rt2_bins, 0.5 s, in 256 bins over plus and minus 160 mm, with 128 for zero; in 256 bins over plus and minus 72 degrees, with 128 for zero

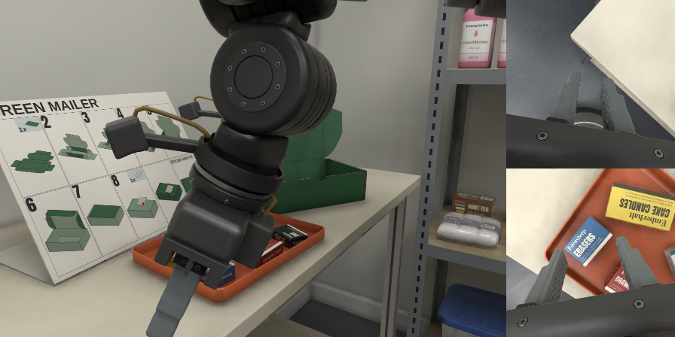R 543 -26 102, 34 12 -93, 45 -89 5, 55. L 481 227 111, 42 8 -91, 19 -98 0, 24. Base. Camera 326 493 308, 28 -93 -23, -96 -29 -1

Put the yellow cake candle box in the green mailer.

0 173 93 110 126 139 214 100 128 128 128 128 128 128 199 128 128 128
